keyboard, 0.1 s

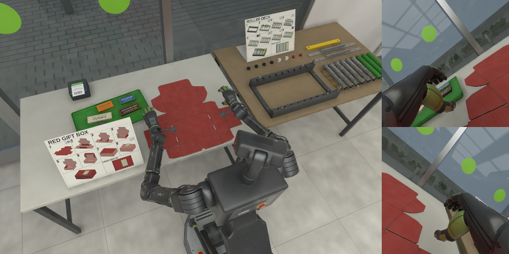R 225 1226 1055, -24 75 61, -27 -66 70, 68, tips 15 6 124, 21 88 125, 4 88 125, -12 89 122, -27 90 109. L -214 1246 911, -25 72 65, 25 70 -67, 63, tips 15 -10 125, 21 -86 126, 4 -90 125, -12 -89 121, -28 -91 108. Base. Camera 1319, 2 83 55, 100 -2 0

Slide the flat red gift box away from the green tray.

R> a3 f4 w1 L> d1 w1 z5
